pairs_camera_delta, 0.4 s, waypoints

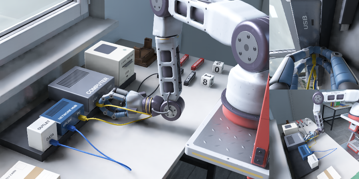R -109 47 1618, -96 -6 28, 8 88 46, 0, tips 18 -6 142, 18 4 141, -18 10 144, -18 -11 144. Base. Camera 1661, 2 -86 -51

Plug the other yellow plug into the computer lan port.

position x=-6 y=-2 z=+3 rotation rx=+0.1 ry=+0.0 rz=+0.0 thumb thumb_x=+0 thumb_y=+23 thumb_z=-16 index index_x=+0 index_y=-31 index_z=-24 middle middle_x=+0 middle_y=-40 middle_z=-30 ring ring_x=+0 ring_y=+41 ring_z=-31 | base forward=+0 left=+0 turn_left=+0.0
